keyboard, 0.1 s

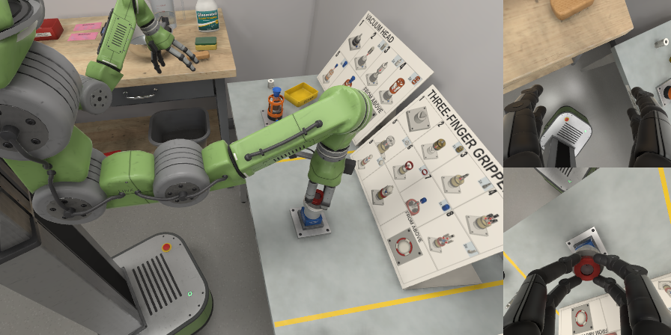R 156 564 393, -1 100 -1, 31 1 95, 17, tips 19 -16 146, 18 17 145, -18 16 146, -18 -16 145. L -274 551 958, 31 94 17, 92 -25 -31, 126, tips 18 74 147, 18 -74 147, -18 -74 147, -18 74 147. Base. Camera 690, 0 76 65, 100 0 0

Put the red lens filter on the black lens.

R> s1 e12 x15 middle 0 0 1
